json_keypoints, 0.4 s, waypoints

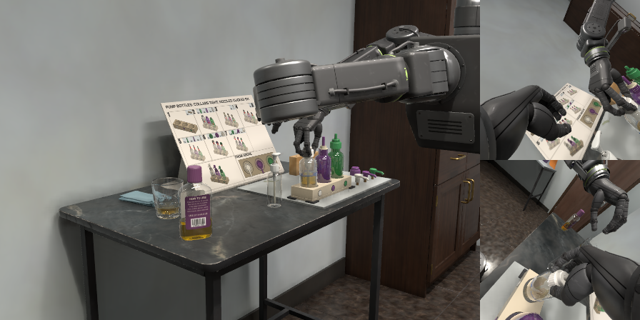R 442 11 140, 1 -2 -100, 13 99 -2, 21, tips 10 24 103, 24 53 104, 2 61 105, -8 34 51, -17 33 46. L 472 137 223, 48 -43 -77, -57 51 -64, 14, tips 13 -26 105, 17 -53 105, 4 -53 106, -11 -53 102, -23 -55 92. Base. Camera -310 1153 397, 65 -73 -20, -75 -66 -1
{"right": {"points": [441.0, 13.3, 260.3, 439.7, -9.6, 140.7, 444.9, 30.9, 139.9], "thumb": [10.2, 23.5, 103.2], "index": [24.0, 52.5, 104.0], "middle": [1.9, 61.3, 104.7], "ring": [-8.1, 34.0, 51.0], "little": [-17.4, 33.4, 45.9]}, "left": {"points": [414.8, 188.3, 315.1, 462.7, 146.0, 212.1, 482.2, 128.3, 234.2], "thumb": [12.7, -25.7, 104.9], "index": [17.5, -52.6, 105.1], "middle": [3.6, -52.9, 105.5], "ring": [-10.9, -52.6, 101.7], "little": [-23.2, -54.7, 91.7]}, "base": [0.0, 0.0, 0.000]}

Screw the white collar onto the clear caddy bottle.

{"right": {"points": [442.4, 11.2, 255.2, 430.7, 0.7, 135.3, 453.3, 20.2, 135.1], "thumb": [15.3, 29.6, 102.3], "index": [18.3, 52.4, 103.7], "middle": [5.4, 54.1, 103.8], "ring": [-8.1, 34.9, 47.7], "little": [-17.6, 33.4, 43.2]}, "left": {"points": [416.8, 189.7, 314.2, 464.6, 147.2, 211.3, 484.0, 129.6, 233.3], "thumb": [12.6, -25.8, 104.9], "index": [17.5, -52.5, 105.1], "middle": [3.6, -53.2, 104.9], "little": [-23.3, -55.1, 91.7]}, "base": [0.0, -0.2, 0.000]}
